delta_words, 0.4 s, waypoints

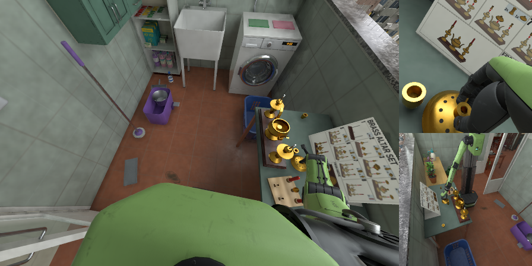R 641 802 234, -2 99 14, 99 0 13, 17, tips 15 29 124, 24 61 126, 6 62 125, -10 40 65. Base. Camera 888, 0 88 48, 100 0 0

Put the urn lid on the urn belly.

R up 3 tipaway 0 close 17t503529488i497484494m499486493r500500496
